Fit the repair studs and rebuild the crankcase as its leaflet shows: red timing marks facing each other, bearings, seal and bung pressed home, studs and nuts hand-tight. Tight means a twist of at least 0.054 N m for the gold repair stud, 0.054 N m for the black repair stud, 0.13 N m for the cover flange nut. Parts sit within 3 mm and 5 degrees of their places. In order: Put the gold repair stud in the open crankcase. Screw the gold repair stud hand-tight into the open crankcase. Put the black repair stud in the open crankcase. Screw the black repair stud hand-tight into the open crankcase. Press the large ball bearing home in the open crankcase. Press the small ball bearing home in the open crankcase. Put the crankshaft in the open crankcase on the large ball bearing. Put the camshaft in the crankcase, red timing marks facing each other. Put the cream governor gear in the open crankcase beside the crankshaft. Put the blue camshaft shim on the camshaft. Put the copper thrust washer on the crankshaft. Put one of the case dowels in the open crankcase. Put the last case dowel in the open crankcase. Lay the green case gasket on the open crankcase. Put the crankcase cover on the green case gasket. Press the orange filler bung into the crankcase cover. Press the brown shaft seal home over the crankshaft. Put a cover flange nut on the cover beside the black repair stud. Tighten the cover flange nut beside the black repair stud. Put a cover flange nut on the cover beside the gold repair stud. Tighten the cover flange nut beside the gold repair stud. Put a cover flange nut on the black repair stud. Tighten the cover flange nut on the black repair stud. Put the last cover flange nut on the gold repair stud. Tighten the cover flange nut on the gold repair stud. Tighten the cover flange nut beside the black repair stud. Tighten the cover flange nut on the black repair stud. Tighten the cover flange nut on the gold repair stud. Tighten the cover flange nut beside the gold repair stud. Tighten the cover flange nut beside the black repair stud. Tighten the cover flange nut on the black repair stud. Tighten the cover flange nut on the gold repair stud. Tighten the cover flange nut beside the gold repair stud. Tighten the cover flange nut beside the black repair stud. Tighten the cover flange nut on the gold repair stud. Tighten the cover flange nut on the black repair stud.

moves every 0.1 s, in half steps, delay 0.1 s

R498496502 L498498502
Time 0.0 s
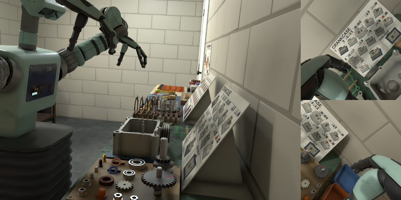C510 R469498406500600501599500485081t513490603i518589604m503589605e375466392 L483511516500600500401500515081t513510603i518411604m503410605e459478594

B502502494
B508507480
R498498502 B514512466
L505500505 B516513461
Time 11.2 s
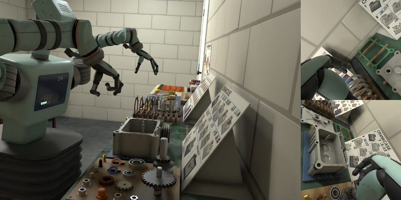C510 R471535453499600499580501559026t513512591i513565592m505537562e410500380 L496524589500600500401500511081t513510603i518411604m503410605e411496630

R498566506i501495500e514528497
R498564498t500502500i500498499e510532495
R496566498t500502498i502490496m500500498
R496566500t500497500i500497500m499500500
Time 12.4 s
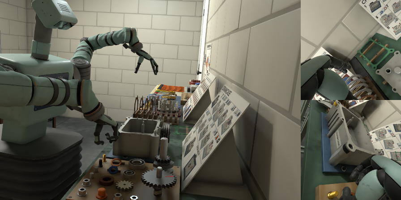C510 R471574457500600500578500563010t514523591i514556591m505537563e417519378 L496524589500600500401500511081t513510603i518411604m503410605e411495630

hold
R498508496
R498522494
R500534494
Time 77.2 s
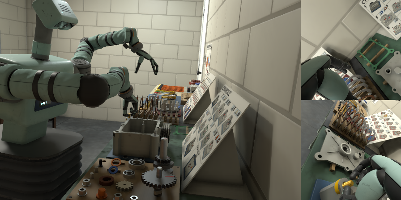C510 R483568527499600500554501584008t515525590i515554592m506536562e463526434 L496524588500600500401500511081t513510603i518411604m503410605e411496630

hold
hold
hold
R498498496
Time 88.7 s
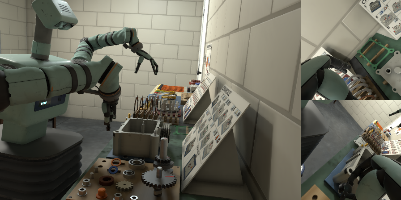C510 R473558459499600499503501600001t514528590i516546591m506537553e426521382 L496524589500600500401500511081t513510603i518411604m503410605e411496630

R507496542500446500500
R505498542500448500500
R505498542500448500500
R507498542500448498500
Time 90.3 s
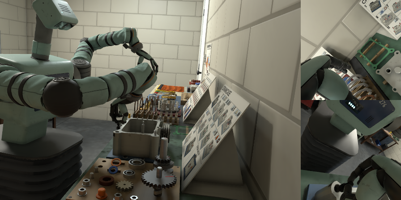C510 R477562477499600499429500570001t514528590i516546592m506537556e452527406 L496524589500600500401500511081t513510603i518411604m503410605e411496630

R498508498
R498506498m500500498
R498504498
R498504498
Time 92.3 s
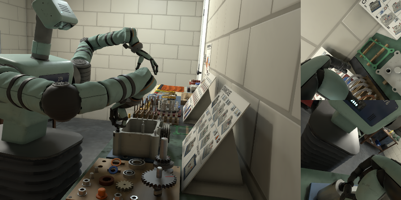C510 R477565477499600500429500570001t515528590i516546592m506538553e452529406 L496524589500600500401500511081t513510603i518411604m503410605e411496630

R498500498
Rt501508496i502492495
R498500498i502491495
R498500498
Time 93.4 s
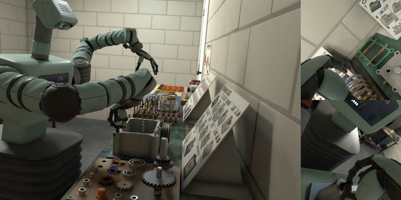C510 R477566477499600500429500570000t515529591i518546592m506538553e451530406 L496524589500600500401500511081t513510603i518411604m503410605e411496630

Rt501509496i499491495
R498496498t501509495i500490494
R498494500
hold
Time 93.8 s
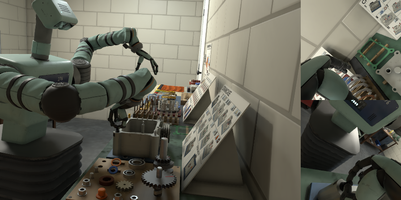C510 R477566477499600500429500570000t515529591i518546592m506538553e451530406 L496524589500600500401500511081t513510603i518411604m503410605e411496630

R498496500
R498498500
R498500500t502510495i501490493
R498502500
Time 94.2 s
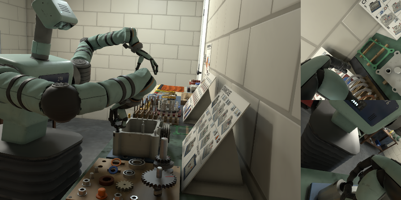C510 R477566477499600500429500570000t514529591i517546592m506538553e451530406 L496524589500600500401500511081t513510603i518411604m503410605e411496630

hold
hold
R498500502
R500498502
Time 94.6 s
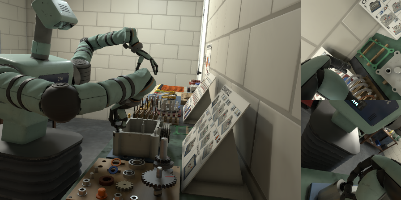C510 R477566477499600500429500570001t515528590i516546592m506538553e451530406 L496524589500600500401500511081t513510603i518411604m503410605e411496630

R500498500
R498498498
R498500498
hold
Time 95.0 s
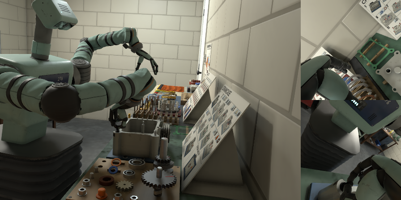C510 R477566477499600500429500570001t515528591i516546592m506538553e451530406 L496524589500600500401500511081t513510603i518411604m503410605e411496630

R498502500
R500500502
R502498500
R500498498
hold
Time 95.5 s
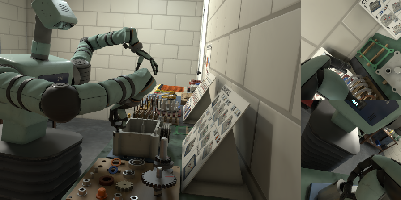C510 R477566477499600500429500570001t515528590i516546592m506538553e452530406 L496524589500600500401500511081t513510603i518411604m503410605e411496630

R500500498
R498500498
R498502498
R500500498
R502498498
R500498498
R498500498
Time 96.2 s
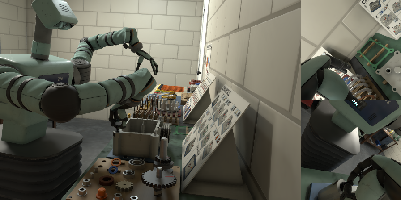C510 R477566477499600500429500570000t515529590i516546592m506538553e451530406 L496524589500600500401500511081t513510603i518411604m503410605e411496630

hold
R498502498
hold
R500500498
R500496496
R500498496
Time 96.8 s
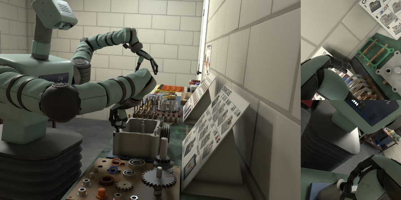C510 R477566477499600500429500570000t515529591i516546592m506538553e451530406 L496524589500600500401500511081t513510603i518411604m503410605e411496630

R498500498
hold
R498502498
hold
hold
R498498496
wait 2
R496496496
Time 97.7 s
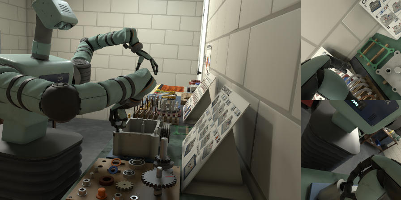C510 R477566477499600500429500570000t515529591i516546592m506538553e451530406 L496524589500600500401500511081t513510603i518411604m503410605e411496630

R496494496
R496496498
R496498498
R496500498
R496502498
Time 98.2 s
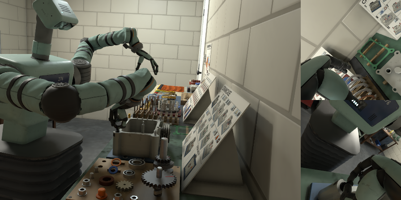C510 R477566477499600500429500570000t515529591i516546592m506538553e451530406 L496524589500600500401500511081t513510603i518411604m503410605e411496630

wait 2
R494498498
R494498500
R496498500
R498500500
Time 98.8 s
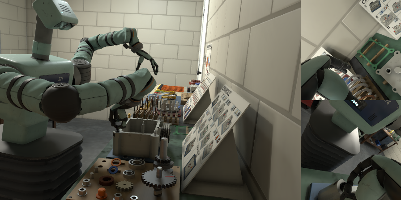C510 R477566477499600500429500570001t515528590i516546592m506538553e451530406 L496524589500600500401500511081t513510603i518411604m503410605e411496630

hold
R498502500
R496500500
R496498504
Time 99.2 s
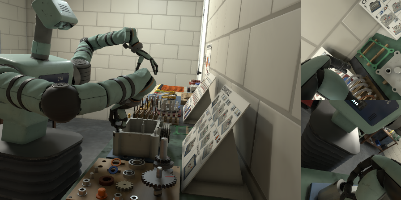C510 R477566477499600500429500570001t515528590i516546591m506538553e451530406 L496524589500600500401500511081t513510603i518411604m503410605e411496630

R498498502
R500498500
R500500500
hold
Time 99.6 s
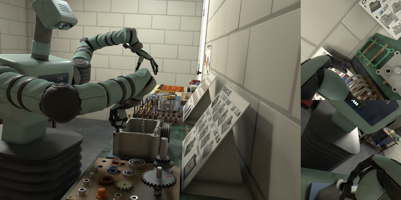C510 R477566477499600500428500570001t515528591i516545591m506538553e452530406 L496524589500600500401500511081t513510603i518411604m503410605e411496630

R498502498
R498500500
R500498504
R500498502
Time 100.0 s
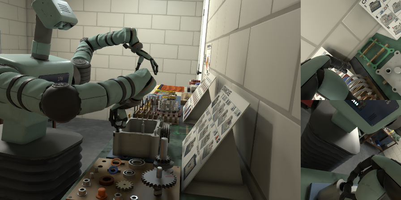C510 R477566477499600500429500570001t515528590i516545591m506538553e451530406 L496524589500600500401500511081t513510603i518411604m503410605e411496630

R498498498
R496500498
hold
R496502498
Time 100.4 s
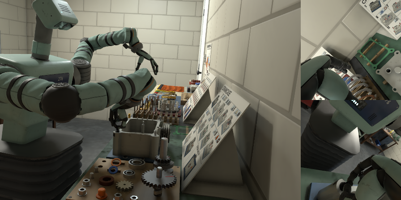C510 R477566477499600500429500570001t516528591i516545591m506538553e451530406 L496524589500600500401500511081t513510603i518411604m503410605e411496630

hold
R498498500
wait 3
R498500500
R498502498
hold
R500500502
R502498500
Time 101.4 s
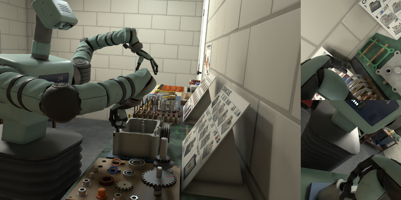C510 R477566477499600500429500570001t516528590i516545591m506538553e451530406 L496524589500600500401500511081t513510603i518411604m503410605e411496630

hold
R498498498
R498500498
hold
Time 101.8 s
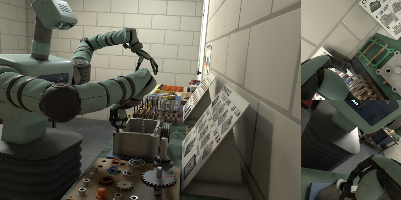C510 R477566477499600500429500570001t516528591i516546591m506538553e452530406 L496524589500600500401500511081t513510603i518411604m503410605e411496630

R498502498
hold
R502498498
R504498498
R504498498
R504494498
R500496498
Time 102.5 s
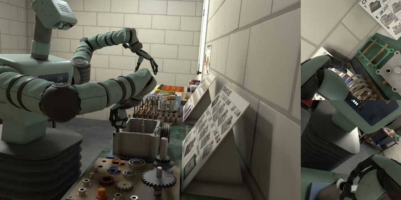C510 R477566477499600500429500570000t516529591i516546592m506538553e452530407 L496524589500600500401500511081t513510603i518411604m503410605e411496630

R498498498
R498500498
R498502498
hold
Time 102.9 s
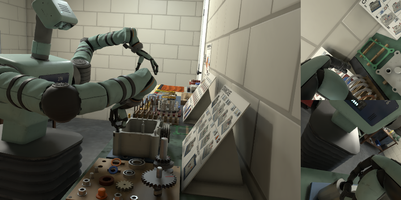C510 R477566477499600500429500570000t516529591i516547592m506538553e451530406 L496524589500600500401500511081t513510603i518411604m503410605e411496630

R496502498
hold
R496500498
hold
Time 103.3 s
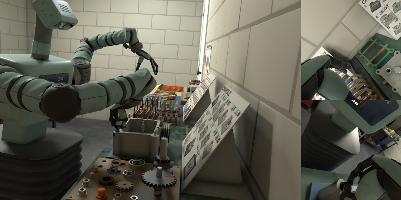C510 R477566477499600500429500570000t515529590i516546591m506538553e451530406 L496524589500600500401500511081t513510603i518411604m503410605e411496630

R498500498
R496498496
R496496494
hold
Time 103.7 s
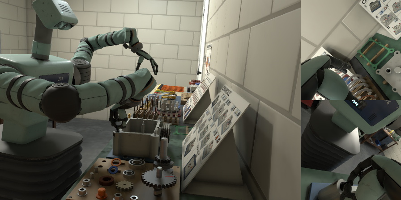C510 R477566477499600500429500570000t515529591i516546592m506538553e451530406 L496524589500600500401500511081t513510603i518411604m503410605e411496630

R496494494
R494494494
R496494498
R496496498
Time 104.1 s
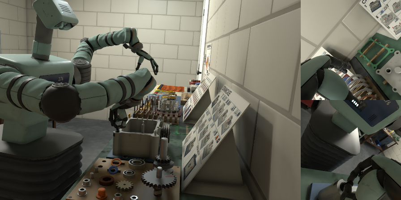C510 R477566476499600500428500570000t515529591i516546592m506538553e451530406 L496524589500600500401500511081t513510603i518411604m503410605e411496630

R496500498
hold
R496502498
hold
R494500494
R496498496
hold
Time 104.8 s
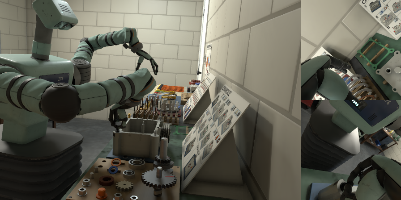C510 R477566476499600500429500570001t514529590i516546592m506538553e451530406 L496524589500600500401500511081t513510603i518411604m503410605e411496630

R498498498
R498500498
hold
R498502498
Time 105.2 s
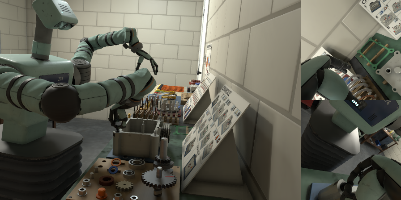C510 R477566477499600500429500570001t514529590i516546592m506538553e451530406 L496524589500600500401500511081t513510603i518411604m503410605e411496630

R496500496
R492498495
R494498496
R498498498
R498500500
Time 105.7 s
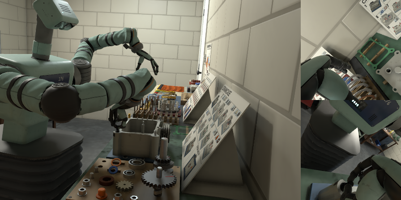C510 R477566476499600500429500570001t514529590i516546592m506538553e451530406 L497524589500600500401500511081t513510603i518411604m503410605e411496630

hold
R498502498
hold
R494500498
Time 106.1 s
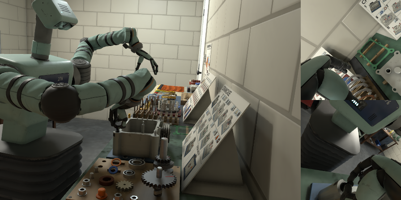C510 R477566477499600500429500570001t514529590i516546591m506538553e451530406 L496524589500600500401500511081t513510603i518411604m503410605e411496630

R490498499
R490496497
R490496499
R492496499
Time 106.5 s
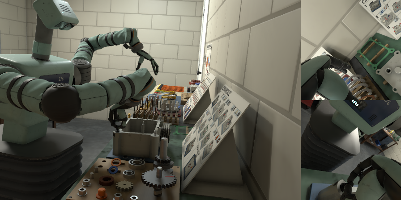C510 R477566477499600500429500570001t514528591i516545592m506538553e451530405 L497524589500600500401500511081t513510603i518411604m503410605e411496630

R496498498
hold
R496500498
R496500500500500502500
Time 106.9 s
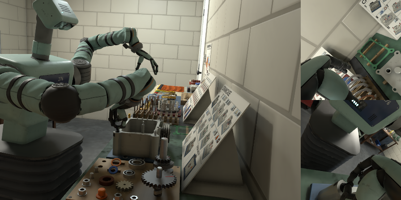C510 R476566477499600500429500570001t514528591i516545592m506538553e451530406 L496524589500600500401500511081t513510603i518411604m503410605e410496630

R498502500
hold
hold
R498500498
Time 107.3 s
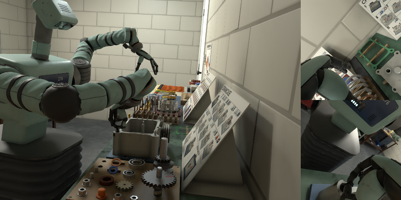C510 R477566477498600500429499570001t514528591i516545591m506538553e451530406 L496524589500600500401500511081t513510603i518411604m503410605e411496630

hold
hold
R498498498
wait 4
R500496500500548498500
R502496500498596498500i501491495
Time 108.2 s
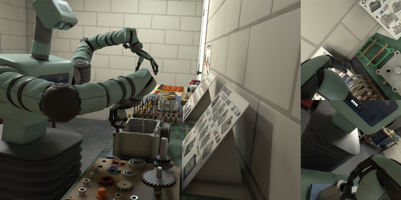C510 R477566477498600500429499570001t514528591i516545591m506538553e451530406 L496524589500600500401500511081t513510603i518411604m503410605e411496630

R502496498500610498500
R502496498500610498500
R502496498500612498500
R500498498502612498500
